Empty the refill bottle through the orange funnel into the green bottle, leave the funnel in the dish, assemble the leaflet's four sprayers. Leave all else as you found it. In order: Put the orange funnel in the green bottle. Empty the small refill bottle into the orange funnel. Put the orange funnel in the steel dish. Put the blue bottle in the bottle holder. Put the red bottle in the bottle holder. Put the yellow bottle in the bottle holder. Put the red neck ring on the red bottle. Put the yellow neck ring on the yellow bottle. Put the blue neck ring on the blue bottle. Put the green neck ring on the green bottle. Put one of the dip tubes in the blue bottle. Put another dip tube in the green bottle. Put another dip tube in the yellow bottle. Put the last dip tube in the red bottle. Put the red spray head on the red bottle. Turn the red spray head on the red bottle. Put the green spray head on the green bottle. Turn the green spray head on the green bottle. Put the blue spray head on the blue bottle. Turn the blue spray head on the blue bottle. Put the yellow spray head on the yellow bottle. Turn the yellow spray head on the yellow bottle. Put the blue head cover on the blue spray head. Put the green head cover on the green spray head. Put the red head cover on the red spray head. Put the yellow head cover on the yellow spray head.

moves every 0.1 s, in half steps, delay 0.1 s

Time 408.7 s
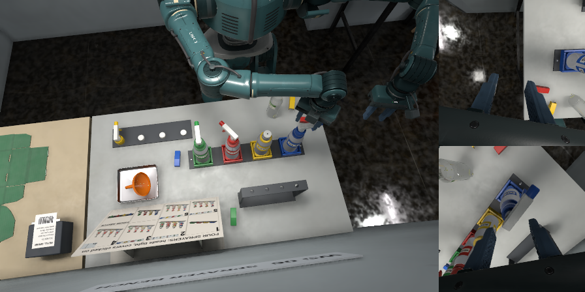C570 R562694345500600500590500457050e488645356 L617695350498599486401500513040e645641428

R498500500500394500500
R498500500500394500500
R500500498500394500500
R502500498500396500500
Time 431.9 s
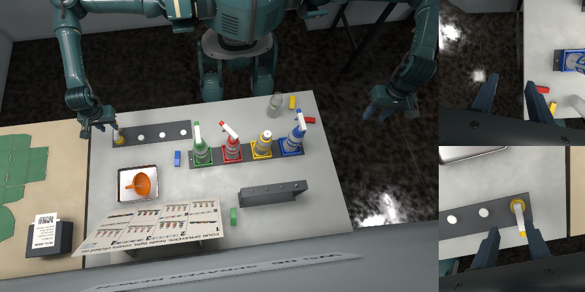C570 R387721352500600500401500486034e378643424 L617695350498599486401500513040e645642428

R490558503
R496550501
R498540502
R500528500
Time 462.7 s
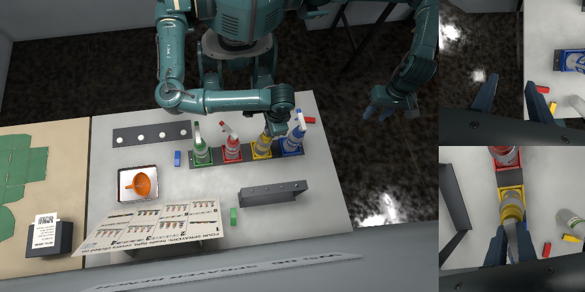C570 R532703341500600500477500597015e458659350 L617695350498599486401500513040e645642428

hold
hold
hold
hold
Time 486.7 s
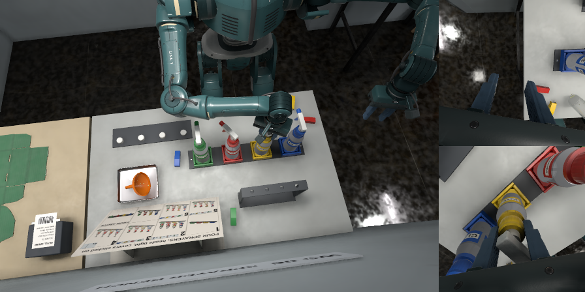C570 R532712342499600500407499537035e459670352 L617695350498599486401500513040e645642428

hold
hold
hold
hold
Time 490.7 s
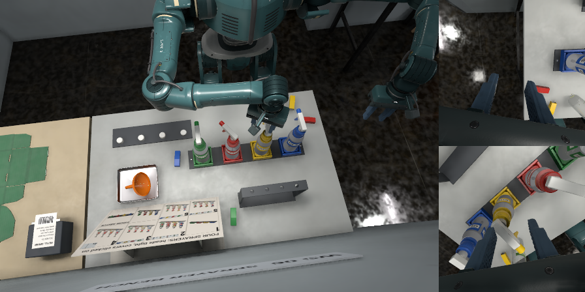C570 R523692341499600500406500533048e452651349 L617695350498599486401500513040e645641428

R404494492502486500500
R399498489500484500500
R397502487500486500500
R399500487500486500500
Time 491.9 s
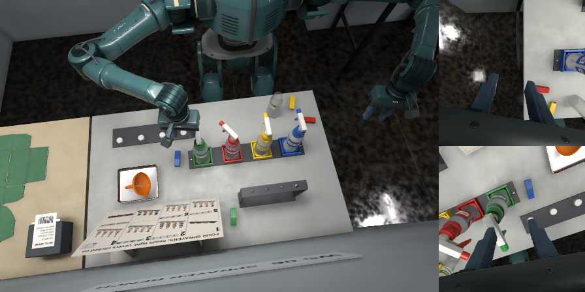C570 R460692334500600500400500504048e399649373 L617695350498599486401500513040e645642428

R436546496500494500503
R452560498
R466568498500500502493
R480572499
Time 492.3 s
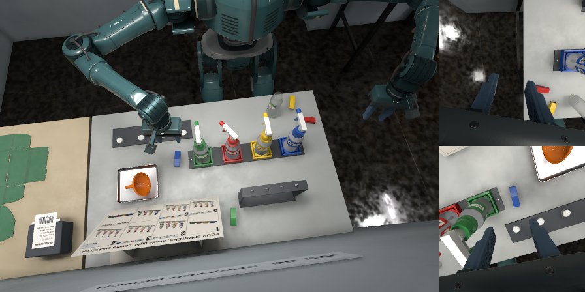C570 R448703333500600500400500500050e392651382 L617695350498599486401500513040e645642428

R488576500500500500495
R494576499
R498576498e504514497
R502576500
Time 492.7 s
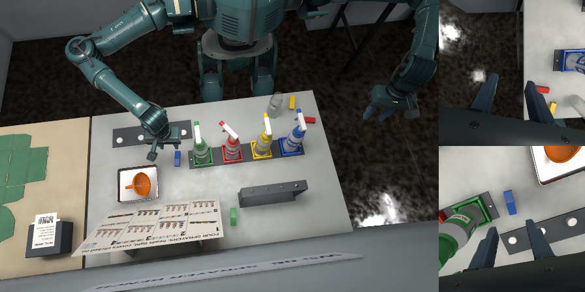C570 R445719333500600500400500500041e391656384 L617695350498599486401500513040e645642428

R504574501500500500497
R504574501
R504572501
R502562500
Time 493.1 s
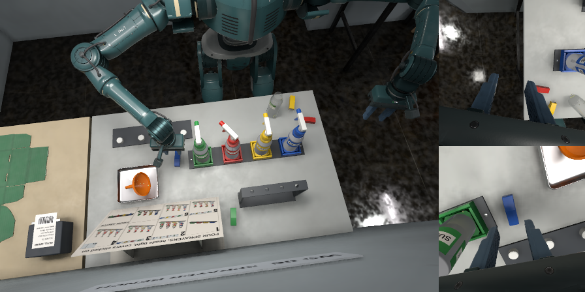C570 R446735333500600501400500500038e393660383 L617695350498599486401500513040e645642428

R502548500
R502532500
R502518500
R500508500
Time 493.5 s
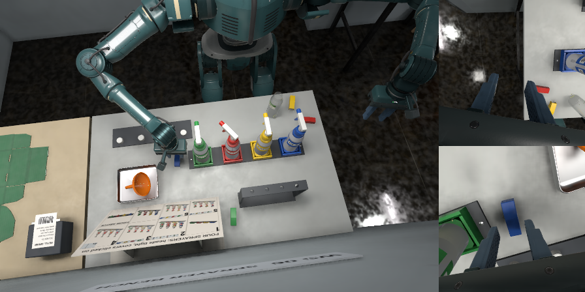C570 R447744333500600500400500500038e394664382 L617695350498599486401500513040e645642428

hold
hold
hold
hold
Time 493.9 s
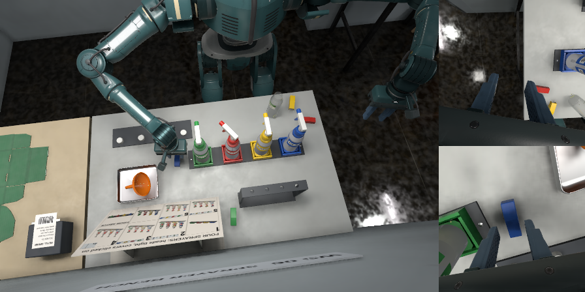C570 R447745333500600500400500500038e395665382 L617695350498599486401500513040e645642428

hold
hold
hold
hold
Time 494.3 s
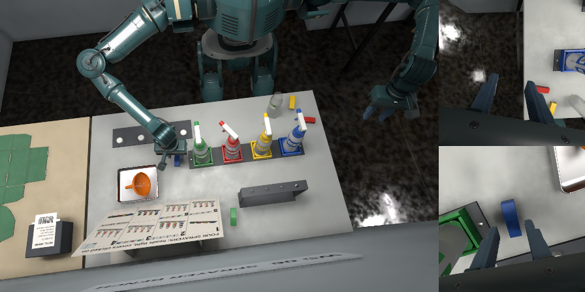C570 R447745333500600500400500500038e395665382 L617695350498599486401500513040e645642428

hold
R500502500
R500504500
R500508500
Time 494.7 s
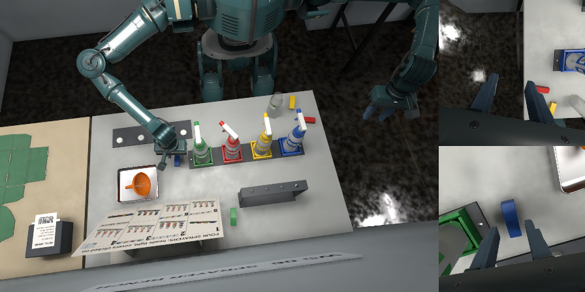C570 R446745333500600500400500500038e395665382 L617695350498599486401500513040e645642428

R500510500
R500512500500498500503
R500512500
R500512500500500500496
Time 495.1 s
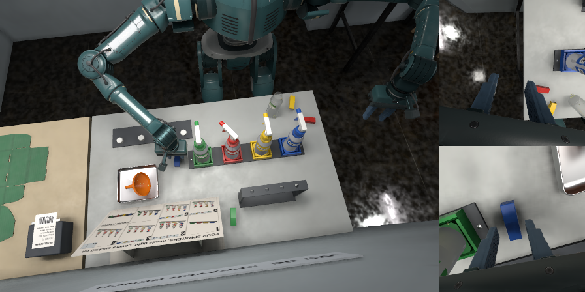C570 R446747333500600500400500499041e395665381 L617695350498599486401500513040e645642428

R500512500
R500512500
R500512500
R500510500
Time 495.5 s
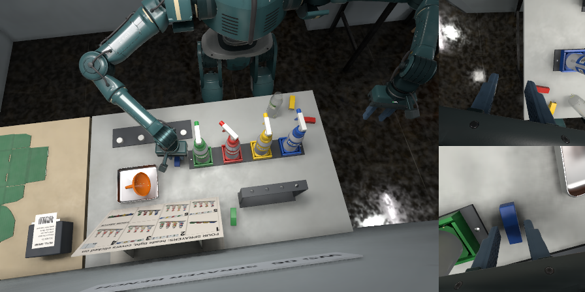C570 R446750333500600500400500499036e396666381 L617695350498599486401500513040e645642428

R500510500
R500510500
R500512500500500500503
R500512500
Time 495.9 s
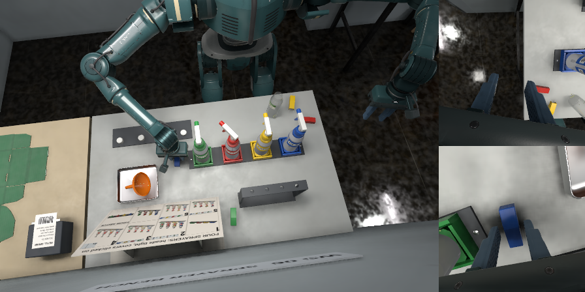C570 R446752333500600500400500499036e396667381 L617695350498599486401500513040e645642428

R500512500500500500495
R500510500
R500508500
R500506500
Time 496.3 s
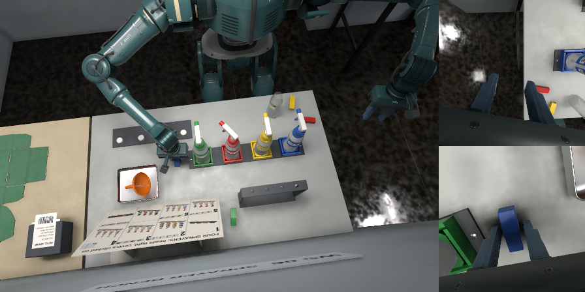C570 R446754333500600500400500499034e397668380 L617695350498599486401500513040e645642428

hold
hold
hold
hold
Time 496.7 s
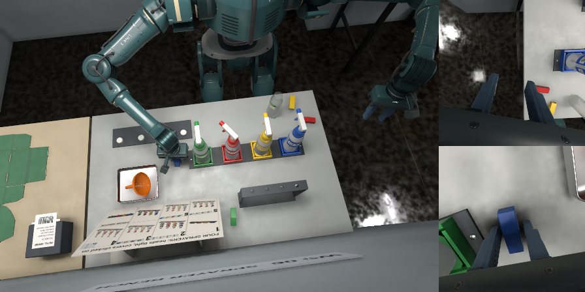C570 R446755333500600500400500499034e397669380 L617695350498599486401500513040e645642428

R500500500500500500466
hold
hold
hold
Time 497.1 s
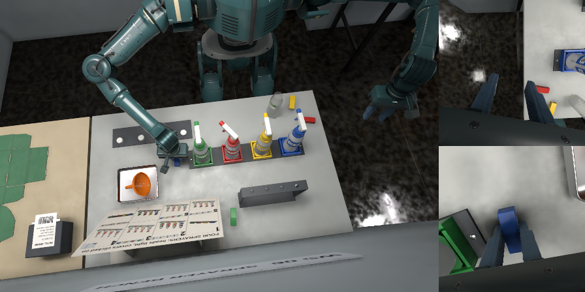C570 R446755333500600500400500499021e397669380 L617695350498599486401500513040e645642428

hold
hold
hold
hold
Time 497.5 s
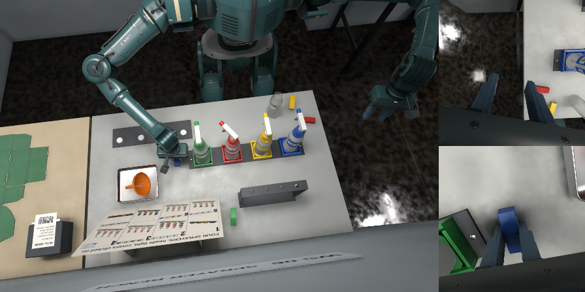C570 R446755333500600500400500499021e397669380 L617695350498599486401500513040e645642428

hold
hold
hold
hold
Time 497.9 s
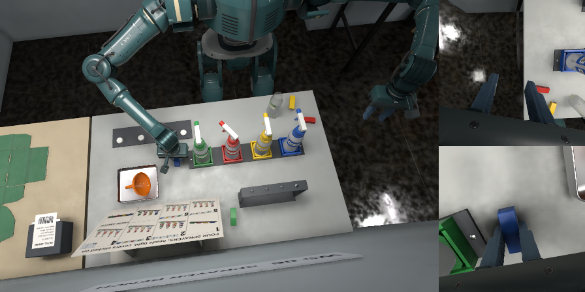C570 R446755333500600500400500499021e397669380 L617695350498599486401500513040e645642428

hold
hold
hold
hold
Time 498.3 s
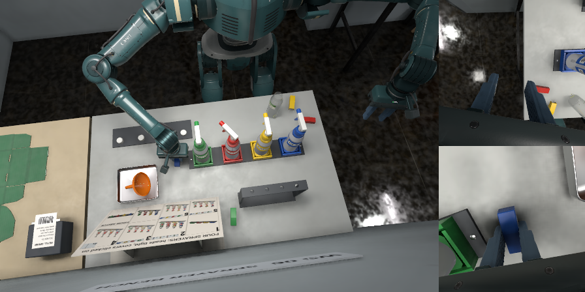C570 R446755333500600500400500499021e397669380 L617695350498599486401500513040e645642428

hold
hold
hold
hold
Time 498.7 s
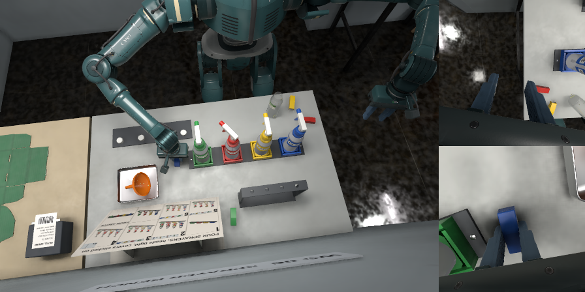C570 R446755333500600500400500499021e397669380 L617695350498599486401500513040e645642428

hold
hold
hold
hold
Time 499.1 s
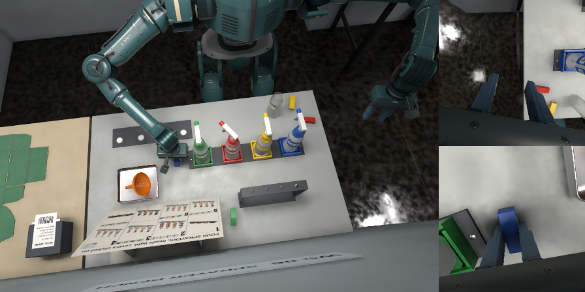C570 R446755333500600500400500499021e397669380 L617695350498599486401500513040e645642428

hold
hold
hold
hold
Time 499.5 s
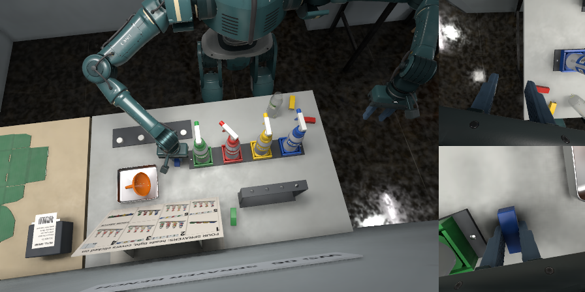C570 R446755333500600500400500499021e397669380 L617695350498599486401500513040e645642428

hold
hold
hold
hold
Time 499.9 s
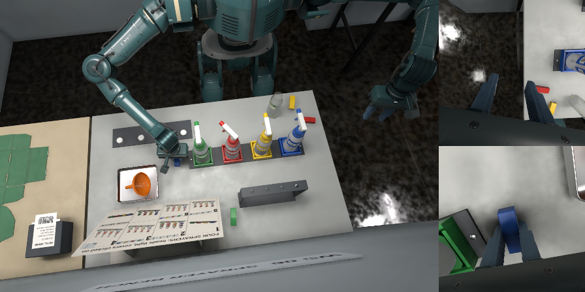C570 R446755333500600500400500499021e397669380 L617695350498599486401500513040e645642428

hold
hold
hold
hold
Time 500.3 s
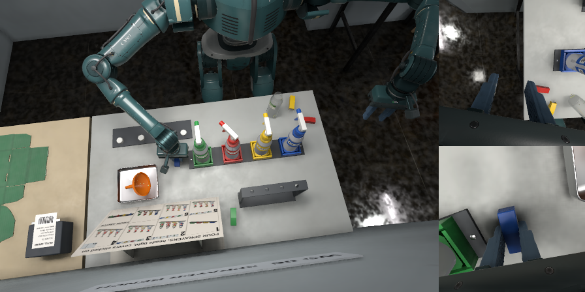C570 R446755333500600500400500499021e397669380 L617695350498599486401500513040e645642428

hold
hold
hold
hold
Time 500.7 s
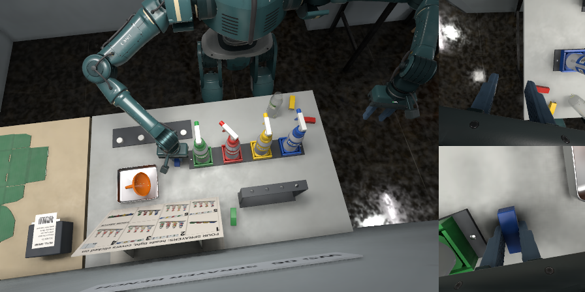C570 R446755333500600500400500499021e397669380 L617695350498599486401500513040e645642428

hold
hold
hold
hold
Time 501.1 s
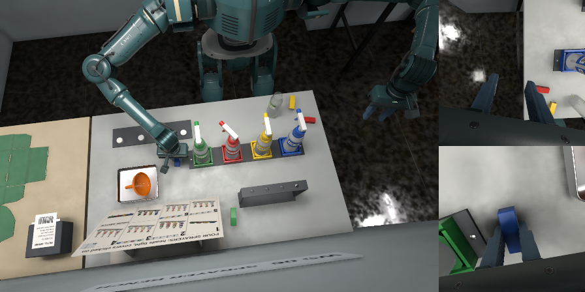C570 R446755333500600500400500499021e397669380 L617695350498599486401500513040e645642428

hold
hold
hold
hold
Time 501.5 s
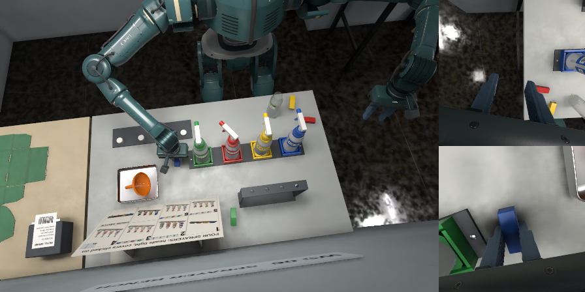C570 R446755333500600500400500499021e397669380 L617695350498599486401500513040e645642428

hold
hold
hold
hold
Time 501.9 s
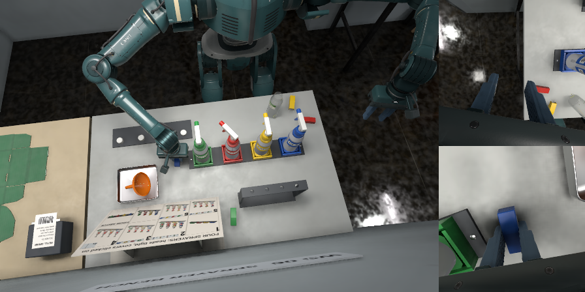C570 R446755333500600500400500499021e397669380 L617695350498599486401500513040e645642428

hold
hold
hold
hold
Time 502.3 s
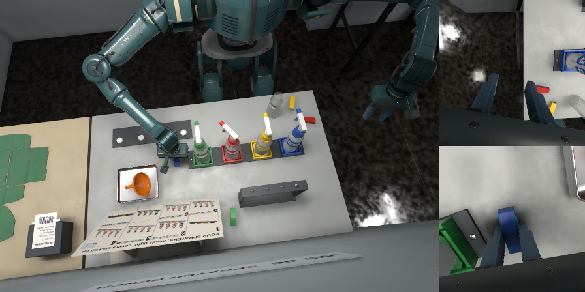C570 R446755333500600500400500499021e397669380 L617695350498599486401500513040e645642428

hold
hold
hold
hold
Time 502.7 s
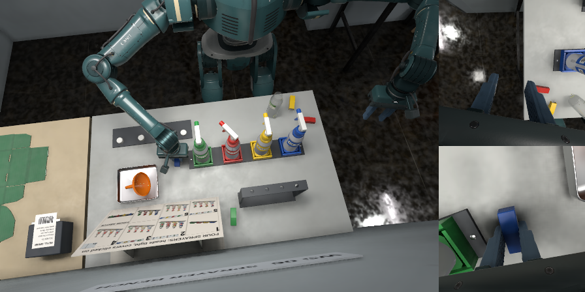C570 R446755333500600500400500499021e397669380 L617695350498599486401500513040e645642428

hold
hold
hold
hold
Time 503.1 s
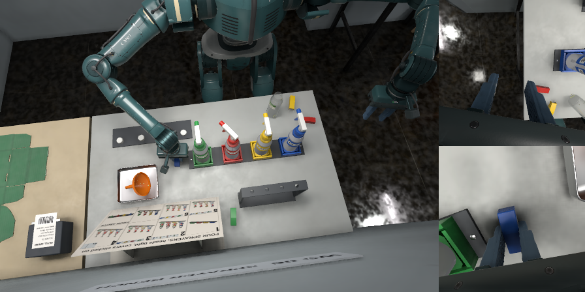C570 R446755333500600500400500499021e397669380 L617695350498599486401500513040e645642428

hold
hold
hold
hold
